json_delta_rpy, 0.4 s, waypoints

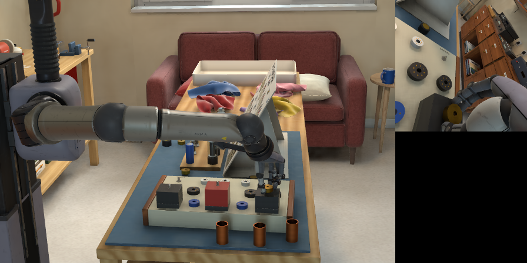R 641 -170 112, 0 0 -100, 55 84 0, 25, tips 13 20 104, 20 58 105, 5 58 105, -8 34 55. Base. Camera 664 -1568 718, -13 94 -31, 99 13 -3

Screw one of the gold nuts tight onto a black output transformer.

{"arm": {"position": {"x": -0.2, "y": 0.3, "z": -0.4}, "rotation": {"roll": -0.5, "pitch": -0.2, "yaw": -31.4}, "grip": 0.07, "thumb": {"thumb_x": 0.8, "thumb_y": 13.2, "thumb_z": -2.8}, "index": {"index_x": -0.7, "index_y": -7.7, "index_z": -1.7}, "middle": {"middle_x": 0.0, "middle_y": -7.6, "middle_z": -1.8}, "ring": {"ring_x": 0.0, "ring_y": -0.2, "ring_z": -0.4}}, "base": {"forward": 0.0, "left": -0.1, "turn_left": 0.0}}
